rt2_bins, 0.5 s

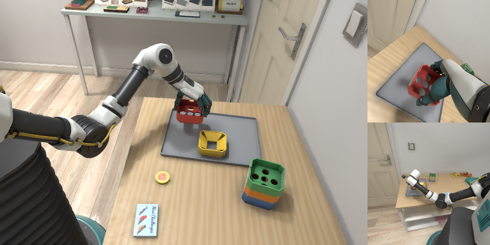R 585 -307 98, 0 0 -100, 51 -86 0, 88, tips 17 -5 125, 21 98 126, 4 97 125, -13 97 122, -28 94 108. Base. Camera -10 -652 632, 64 40 -66, 56 -83 4

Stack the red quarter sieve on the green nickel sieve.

0 99 39 147 128 129 222 63 127 129 127 128 128 128 128 128 128 128 128 128 128 128 128 128 128 128
